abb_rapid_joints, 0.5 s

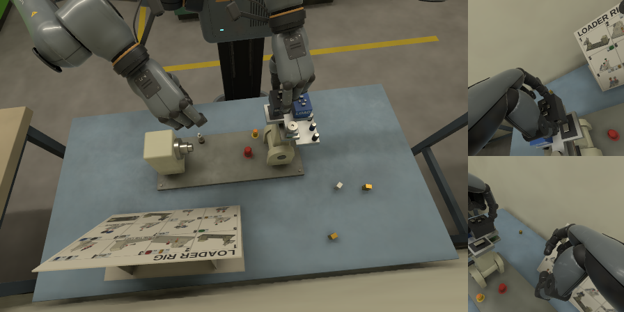R joints 93 97 -77 109 -58 55 -162, 506 -152 347, -13 35 -93, 94 34 0, 17, tips 17 23 107, 26 69 109, 6 44 75, -13 40 66. L joints 96 60 -63 131 76 -102 101, 486 39 334, 3 0 -100, -97 -23 -3, 27, tips 17 -16 123, 26 -74 125, 6 -45 63, -14 -42 57. Torso joints 556. Base. Camera 792 -74 752, -40 -1 -92, 10 99 -5
T_ROB_R: MoveAbsJ [92.7,96.7,-76.5,108.7,-58.5,55.1,-162.4], vmax, fine, tool0;
T_ROB_R: g_MoveTo 16.9;
T_ROB_R: Set_thumb [17.3,23.3,107.2];
T_ROB_R: Set_index [26.0,69.3,108.8];
T_ROB_R: Set_middle [5.6,44.0,75.0];
T_ROB_R: Set_ring [-13.1,40.3,66.5];
T_ROB_L: MoveAbsJ [96.1,59.7,-62.9,130.5,76.0,-102.2,101.4], vmax, fine, tool0;
T_ROB_L: g_MoveTo 26.7;
T_ROB_L: Set_thumb [16.6,-16.4,123.2];
T_ROB_L: Set_index [26.0,-73.9,124.8];
T_ROB_L: Set_middle [5.6,-45.2,63.4];
T_ROB_L: Set_ring [-13.5,-42.4,56.7];
Set_torso [556.3];
Set_base [0.0,0.0,0.0];

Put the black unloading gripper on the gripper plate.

T_ROB_R: MoveAbsJ [92.7,96.7,-76.5,108.8,-58.5,55.1,-162.4], vmax, fine, tool0;
T_ROB_R: g_MoveTo 16.5;
T_ROB_R: Set_thumb [17.3,23.5,107.3];
T_ROB_R: Set_index [25.7,68.9,108.8];
T_ROB_R: Set_middle [5.6,44.2,74.4];
T_ROB_R: Set_ring [-13.2,40.3,66.6];
T_ROB_L: MoveAbsJ [94.3,59.9,-64.0,134.5,74.5,-102.3,104.4], vmax, fine, tool0;
T_ROB_L: g_MoveTo 11.7;
T_ROB_L: Set_thumb [20.0,-38.4,119.0];
T_ROB_L: Set_index [24.1,-53.3,119.5];
T_ROB_L: Set_middle [5.6,-45.2,63.3];
T_ROB_L: Set_ring [-13.3,-42.0,56.8];
